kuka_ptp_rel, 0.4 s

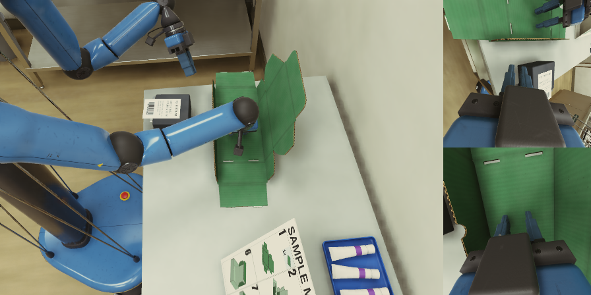R joints -20 33 59 20 -84 -70, 593 57 899, 0 37 -93, 100 0 0, 35. L joints 29 2 111 46 -109 -26, 455 248 981, 29 -61 -73, -34 -78 52, 13. Torso joints 754. Base. Camera 482 -560 1827, 5 51 -86, 100 -9 0

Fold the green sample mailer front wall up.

R: PTP_REL {A1 -0.01, A2 -0.08, A3 0.18, A4 -0.01, A5 -0.07, A6 0.03}
R: GRIP(35.0)
L: PTP_REL {A1 6.30, A2 0.41, A3 -6.62, A4 7.22, A5 0.55, A6 5.26}
L: GRIP(6.9)
